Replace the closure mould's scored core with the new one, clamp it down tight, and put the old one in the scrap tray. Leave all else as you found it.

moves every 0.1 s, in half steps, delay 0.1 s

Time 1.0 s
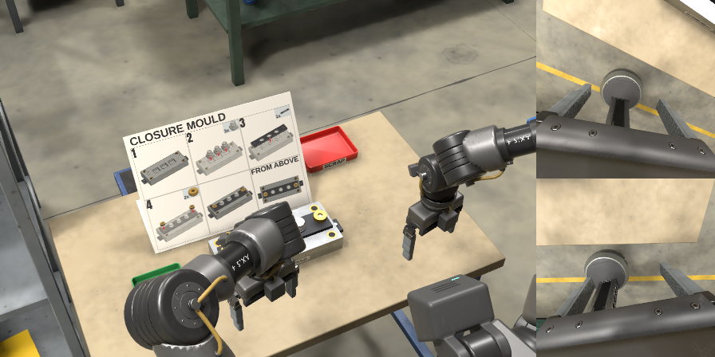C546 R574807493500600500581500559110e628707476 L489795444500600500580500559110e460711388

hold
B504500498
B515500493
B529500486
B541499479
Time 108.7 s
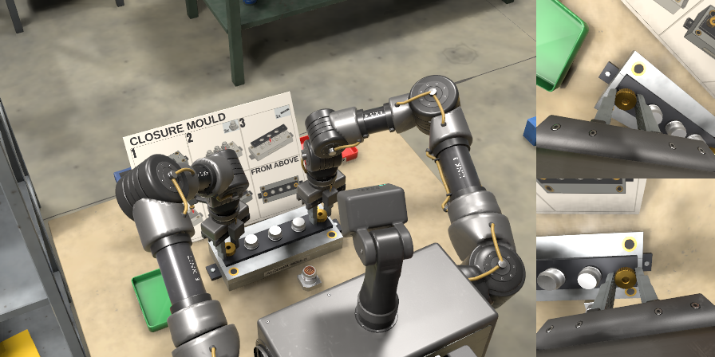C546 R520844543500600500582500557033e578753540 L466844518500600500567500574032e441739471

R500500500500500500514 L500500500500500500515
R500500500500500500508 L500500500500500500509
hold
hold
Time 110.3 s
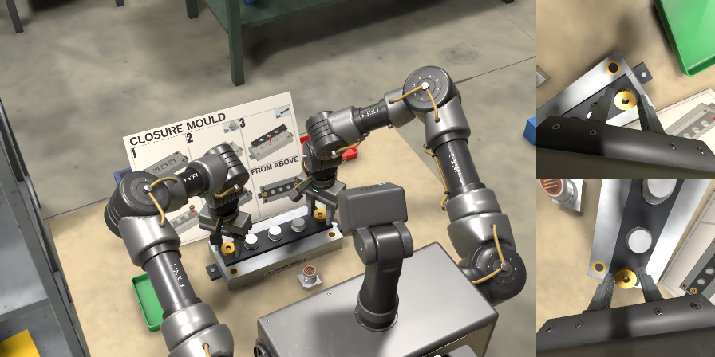C546 R521844543500600500404500528041e574744536 L466844518501600500400501506041e432753472

R500500500500374500500e502502501 L500500500500376502500e500504500
R500498500500376500500e502500500 L500500500500376502500e502500501
R502500500500376500500e500498500 L502500500500376500500e500502500
R500500500500374500500e502500501 L502500500500374500500e500500500
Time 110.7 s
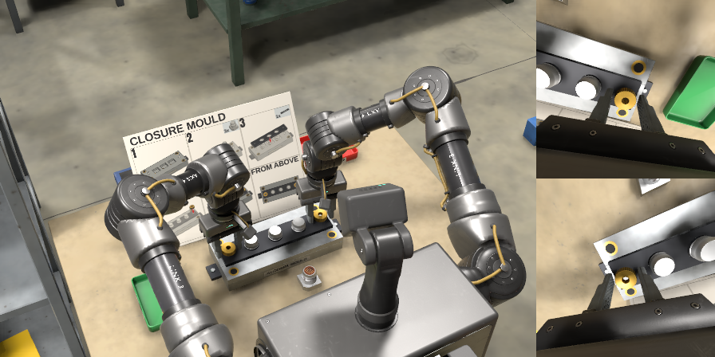C546 R521844543500600500418500443041e574744536 L466844518500600500433500426041e431753472

R500500500500374500500e500496498 L500500498500376500500e500500500
R500500500500374500500e502504501 L500500498500374500500e502496500
R500500500500376500500 L500498500500374500500e498500499
R500500500500376500500e500498500 L500498500500374500500e500498500
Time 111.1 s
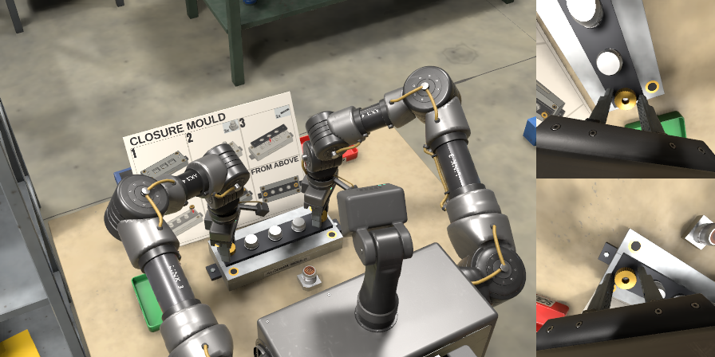C546 R521844543500600500483500401041e574743536 L466844518500600500505500400041e431753472

R500500500500374500500e500500500 L500502500500376500500e498504500
R500500500500374500500e500498498 L500500500500376500500e500500500
R500498500500384500460e502504501 L500500500500384500460e498502500
R500498500500424500500e503506503 L500498500500424500500e498500499
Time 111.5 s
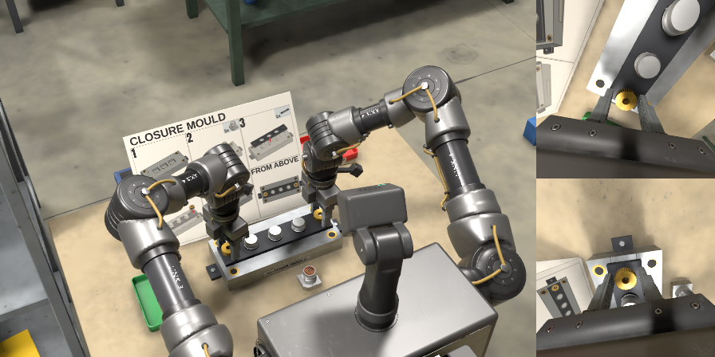C546 R520844543500600500570500429033e574743536 L466844518500600500584500446033e431754472

R500500500500472500500 L500500500500470500500
hold
R500500500500508500500 L498500500500508500500
R500500500500550500500 L498500500500552500500
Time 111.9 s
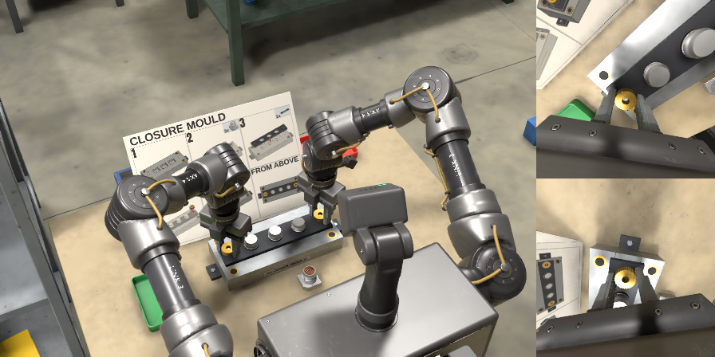C546 R520844543500600500571500429032e575744536 L466844518500600500585500447033e431754472

R500500500500596500500 L498500500500596500500
R500500500500620500500 L500500500500620500500e512472497
R500500500500624500500 L500500500500626500500e516468496
R500500500500624500500 L500500500500628500500e516470498
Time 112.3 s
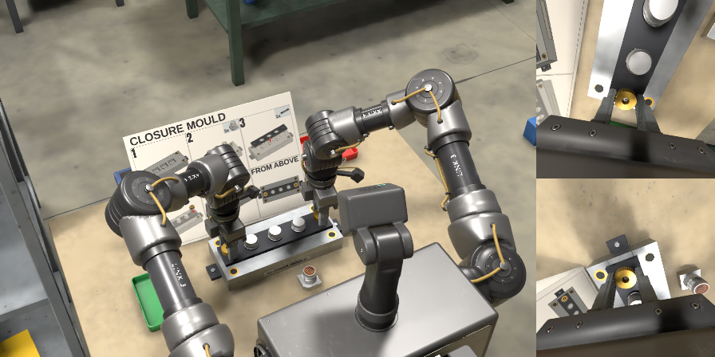C546 R520844543500600500505500400032e576748538 L466844518500600500528500404033e434749472

R500500500500624500500 L500500500500626500500e516472498
R500502500500626500500 L500500500500626500500e518472498
R500502500500628500500 L500500500500626500500e520472497
R500502500500624500500e503508503 L500500500500624500500e514480499
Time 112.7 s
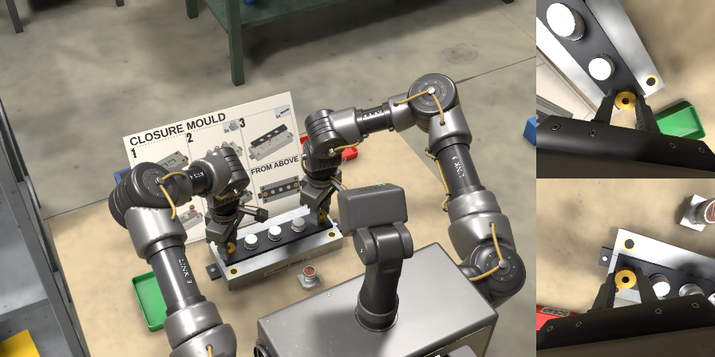C546 R520844543500600500418500442032e577753540 L466844518500600500433500426033e437743471

R500502500500626500500e500498500 L500500500500626500500e508490500
R500502500500626500500e502502501 L500500500500626500500e500502500
R500502500500624500500e502502500 L498500500500624500500e500502500
R500502500500626500500e500500500 L498500500500626500500e500500500
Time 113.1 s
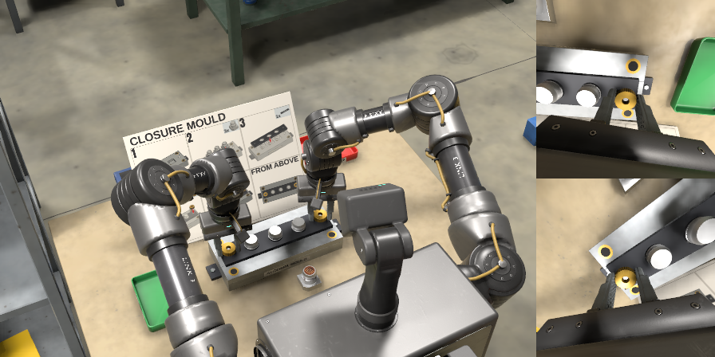C546 R521844543500600500402500517032e577753540 L466844518500600500400500495033e438742471

R500502500500624500500e502504501 L500500500500626500500e500500500
R500502500500624500500e502498500 L498500500500624500500e500500500
R500502500500626500500e502500500 L498500500500626500500e500502500
R500502500500626500500e500500500 L498500500500626500500e500500500
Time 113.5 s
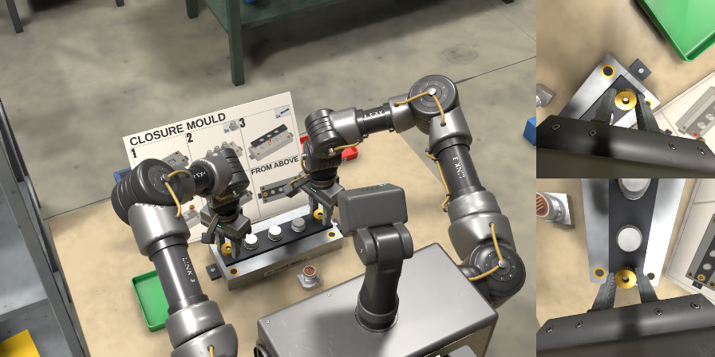C546 R521844543500600500462500592032e577753539 L466844518500600500442500582033e438742471

R500500500500626500500e500498500 L498500500500626500500e502498500
R500502500500626500500e502504501 L498500500500626500500e500500500
R500502500500626500500e500502502 L498500500500626500500e504496501
R500502500500626500500e500500500 L498500500500626500500
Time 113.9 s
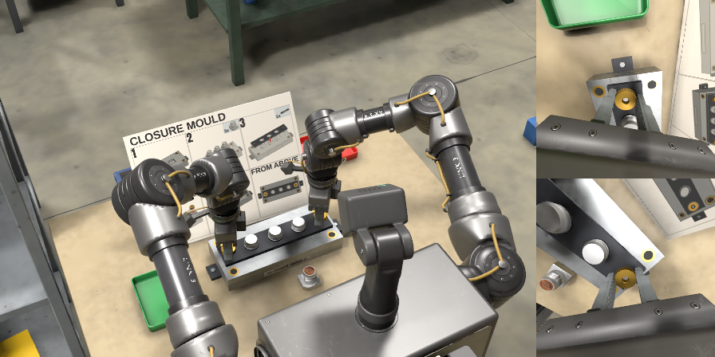C546 R521844543500600500548500588032e577753540 L466844518500600500528500596033e438742471

R500502500500618500500e500504502 L498500500500618500500
R500502500500576500500 L498500500500576500500
R500500500500530500500 L498500500500530500500
hold
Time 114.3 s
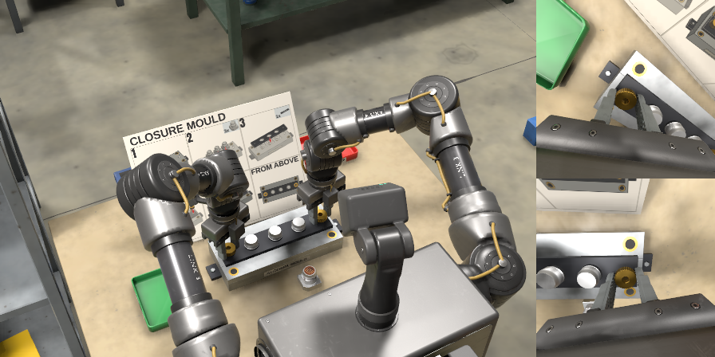C546 R521844543500600500582500558032e578754540 L466844518500600500567500574033e441739471

hold
R500500500500500500514 L498500500500498502514
R500500500500500500508 L498500500500498500508
hold
L500500500500500500500
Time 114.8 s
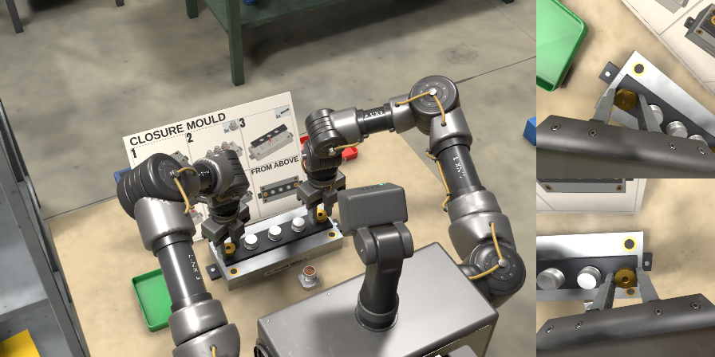C546 R521844543500600500582500557040e578754540 L466844518500600500567500574041e441739471

R500500500500492500500 L500500500500492502500
R500500500500450500500 L502500500500450500500
R500500498500404500500 L502500500500404500500
R500500498500382500500e494478491 L500500500500382500500
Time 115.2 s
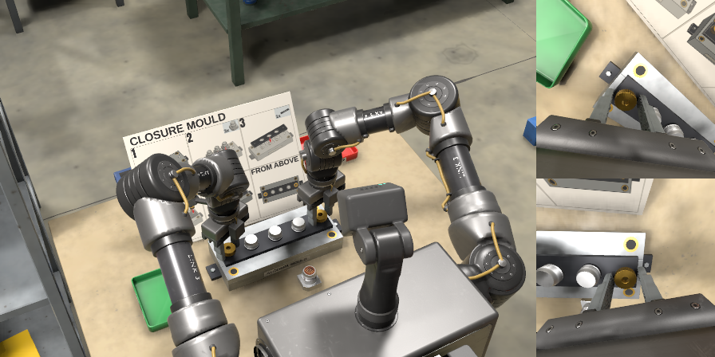C546 R521844543500600500566500575040e577753540 L466844518500600500548500587041e439741471

R500500500502374500500e494474491 L498500500500374500500
R500498500500376500500e494476491 L500500498500376500500
R500498500500376500500e492478492 L500500498500376500500
R500500500500374500500e492480492 L500500500500374502500
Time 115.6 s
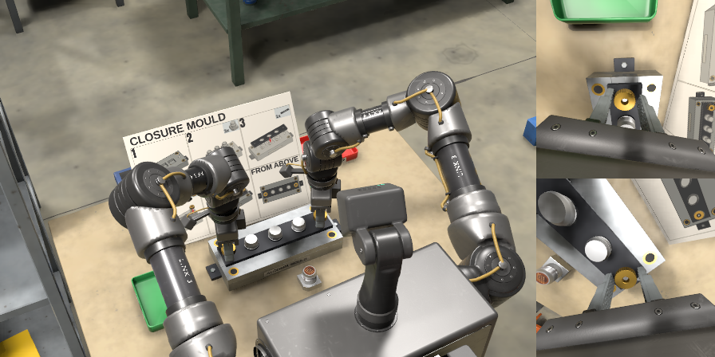C546 R521844543500600500473500596040e576748538 L466844518500600500452500588041e435747472

R500498500500374500500e492478492 L500498500500374502500
R500500500500374500500e491478490 L500500500500374500500
R500500500500374500500e494484493 L500500500502374500500
R500500498500376500500e500498498 L500500500500376500500
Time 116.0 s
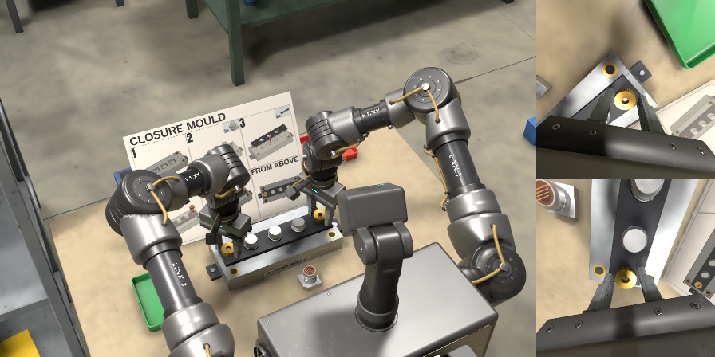C546 R521844543500600500408500538040e574744536 L466844518500600500401500517041e432752472

R500498500500376500500 L502500500500376500500e498506500
R500500500500376500500e502502501 L502502500500376500500e500502502
R500498500500374500500 L500498500500374500500e502496501
R500500500500376500500e503504503 L500500498500376500500e502498500
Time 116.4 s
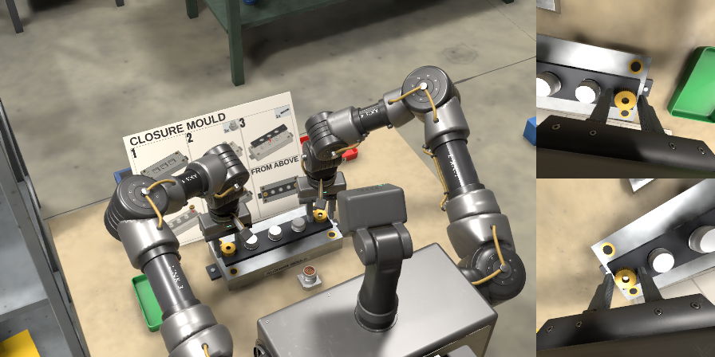C546 R520844543500600500408500462040e574743536 L466844518500600500418500442041e431754472

R500500500500374500500e502502501 L500500500500374500500e502496500
R500500498500374500500e502502501 L502500500500374500500e502500500
R500500500500376500500e502500500 L502500500500376500500e500502500
R500500500500374500500e500496498 L500500500500376500500e500502500
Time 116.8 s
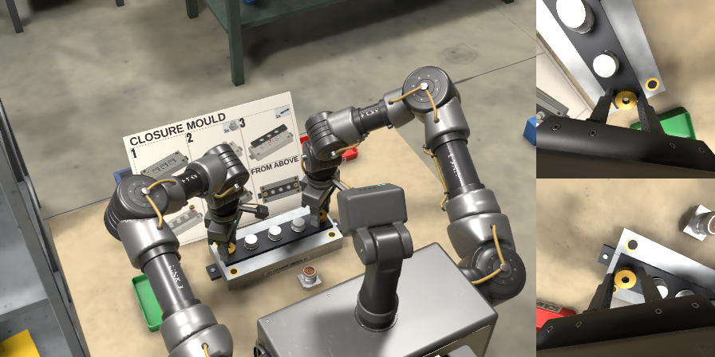C546 R520844543500600500483500401040e574744536 L466844518500600500505500400041e431753472

R500500500500376500500e502500501 L500500500500376500500e500502500
R500500500500376500500e500496500 L500500498500376500500e502496500
R500500500500384500460e503504503 L500500498500382500460e500498500
R500500500500424500500e505508503 L500498500500424500500
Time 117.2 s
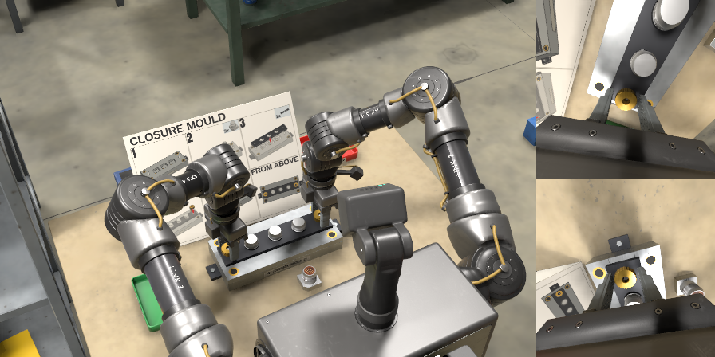C546 R520844543500600500557500418040e574744536 L466844518500600500574500432041e432753472

R500500500500470500500e505508503 L500500500500470500500
hold
R500500500500508500500 L500500500500508500500
R500500500500550500500 L500500500500550500500
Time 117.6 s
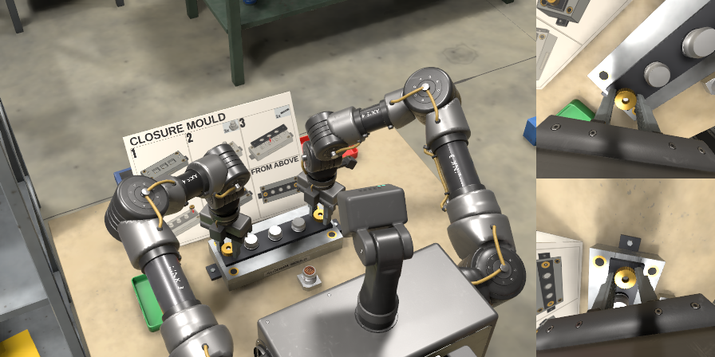C546 R520844543500600500573500432032e575745536 L466844518500600500587500450033e431754472

R500500500500596500500 L500500500500596500500
R500500500500620500500 L500500500500620500500e514472499
R502500500500624500500 L500500500500624500500e516468498
R502500500500626500500 L500500500500626500500e518470498
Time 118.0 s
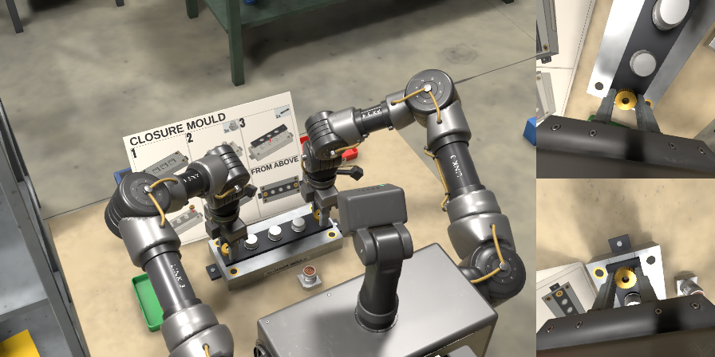C546 R520844543500600500517500401032e576749538 L466844518500600500538500408033e434749472

R502500500500626500500 L500500500500626500500e518472500
R502500500500624500500 L500500500500624500500e518474500
R502500500500624500500 L500500500500624500500e520474499
R500500498500626500500e502504501 L500500500500626502500e512486499
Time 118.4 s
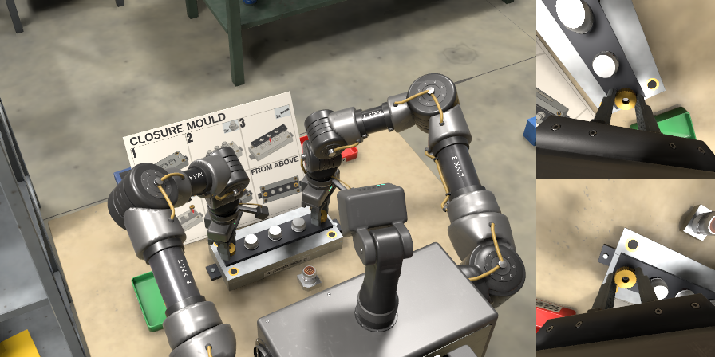C546 R520844543500600500433500426032e577753540 L466844518500600500451500413033e437743471

R500500498500624500500e500496500 L500500500500624502500e508492500
R500500498500624500500e502502501 L500500500500624500500e502498501
R500500498500626500500e500496500 L500500500500626500500e500502502
R500500498500626500500e502500500 L500500500500626500500e502500500
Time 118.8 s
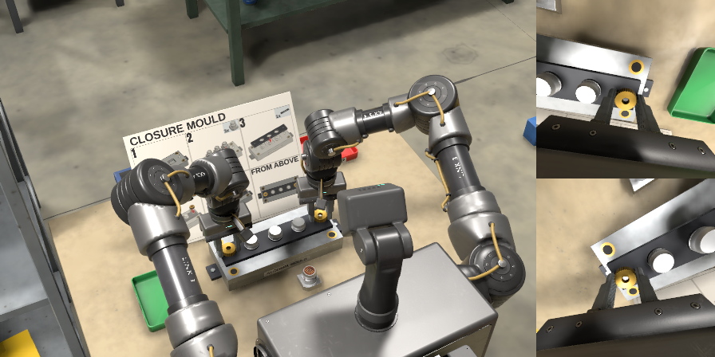C546 R521844543500600500400500506032e577753540 L466844518500600500401500484033e438742471

R500500498500624500500e502504501 L500500500500624502500e502502500
R500500498500626500500e502498500 L500500500500626502500e502498500
R500500498500628500500e502500501 L500500500500628500500e500500502
R500500498500626500500e500496500 L500500500500626500500e498502500
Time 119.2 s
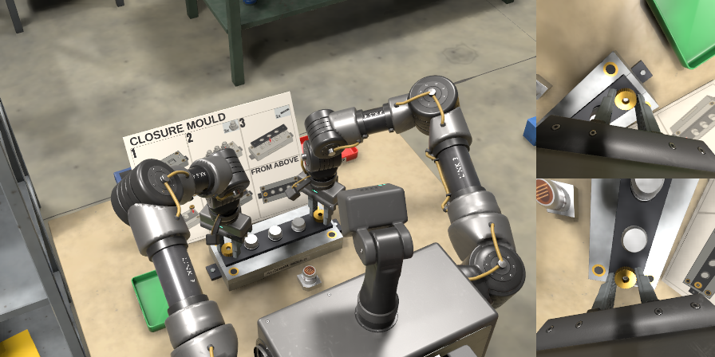C546 R521844543500600500442500582032e577753540 L466844518500600500426500567033e438742471

R500500498500624500500e502498500 L498500500500624500500e502498500
R500500500500626500500e504506501 L498500500500626500500e500500500
R500500500500626500500e502500500 L498500500500626500500e506494499
R500500500500626500500e502500500 L498500500500626500500
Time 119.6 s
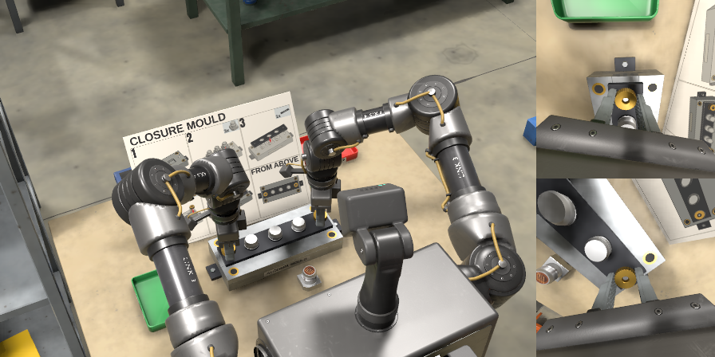C546 R521844543500600500539500592032e577753540 L466844518500600500518500598033e439742471

R500500500500616500500e503508503 L498500500500616500500
R500500500500574500500e503508503 L498500500500574500500
R500500500500530500500
hold
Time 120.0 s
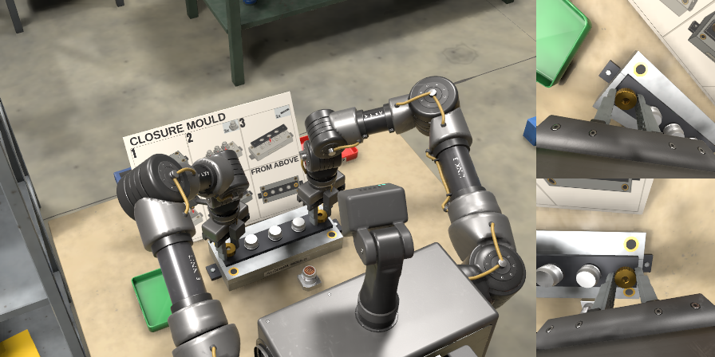C546 R521844543500600500582500558032e578754540 L466844518500600500567500574033e442739471

hold
R500500500500500500514 L498500500500500500515
R500500500500500500509 L498500500502500500508
hold
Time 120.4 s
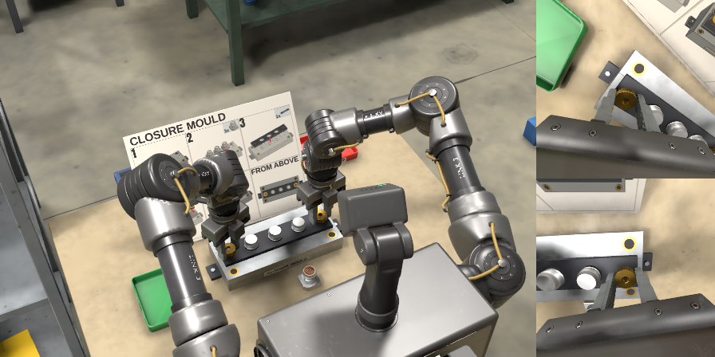C546 R521844543500600500582500557042e578754540 L466844518500600500567500574041e441739471

L500500500500500500500
hold
R500500500
hold
